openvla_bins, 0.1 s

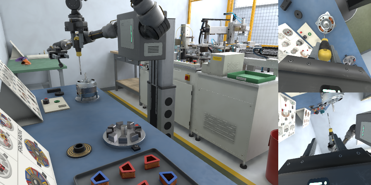R -477 -221 1231, 57 30 -76, 82 -18 54, 55. L -325 -250 1056, 0 96 30, 94 10 -33, 32. Base. Camera 390, -1 -95 -30

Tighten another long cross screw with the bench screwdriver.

128 128 128 128 128 128 128 130 123 131 127 86 115 0 128 128 128
